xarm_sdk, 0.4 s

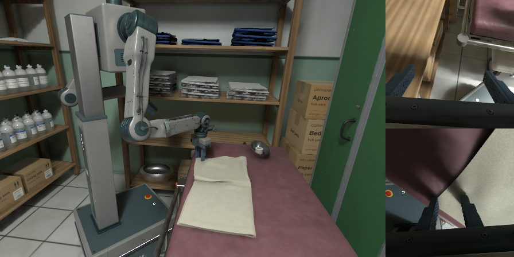R 321 -340 692, 0 0 -100, 0 -100 0, 35. L 313 145 840, 57 -45 -68, -62 -78 0, 110. Camera -334 -1102 1199, 58 74 -33, 79 -61 2
right.set_servo_cartesian([320.6, -340.0, 692.2, -179.9, -0.2, -0.1])
right.set_gripper_position(273)
left.set_servo_cartesian([312.5, 145.2, 840.2, -179.9, -46.8, -38.7])
left.set_gripper_position(850)

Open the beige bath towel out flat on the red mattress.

right.set_servo_cartesian([321.9, -339.7, 689.5, -179.9, -0.2, -0.1])
left.set_servo_cartesian([312.5, 145.3, 840.2, -179.9, -46.8, -38.7])
